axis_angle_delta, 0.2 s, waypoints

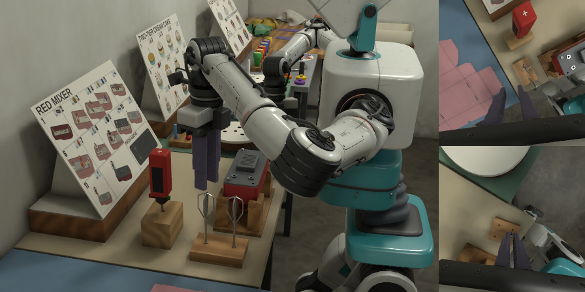R 270 -190 877, -8 19 -98, -92 -39 0, 8. L 348 331 1048, 0 0 -100, -35 -94 0, 30. Base. Camera 114 1247 1549, 20 -89 -41, -97 -23 1

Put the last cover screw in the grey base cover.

right position: 0.1 0.7 4.5; rotation: -0.71 -0.11 0.69 0.7; gripper: 0.0
